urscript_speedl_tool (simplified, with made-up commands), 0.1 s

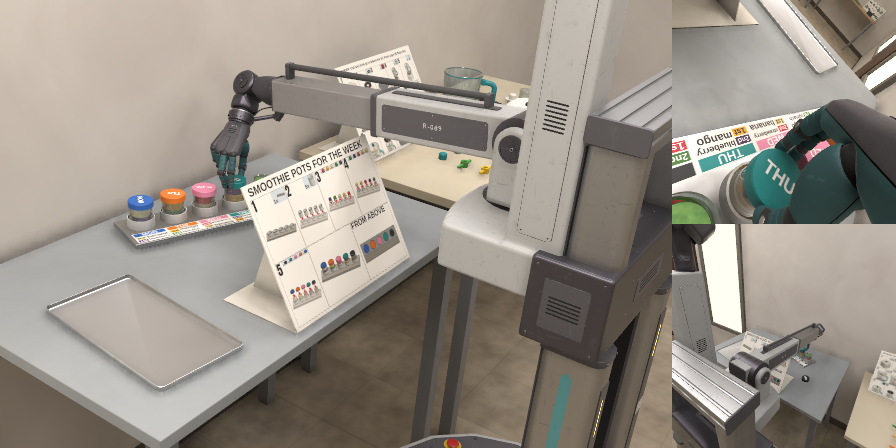R -198 826 1932, 0 100 0, -37 0 -93, 52, tips 15 13 122, 24 80 123, 6 80 124, -8 28 64, -17 31 56. Base. Camera 914, 3 44 90, 100 -6 0

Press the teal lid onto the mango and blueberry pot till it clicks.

speedl(in_tool([0.000, 0.000, 0.000, 0.00, 0.00, 0.00]), a=5)
rq_move(155)
set_thumb([0.000, 0.000, 0.000])
set_index([0.000, 0.000, 0.000])
set_middle([0.000, 0.000, 0.000])
set_ring([0.000, 0.000, 0.000])
set_little([0.000, 0.000, 0.000])
set_base([0.000, 0.000, 0.00])
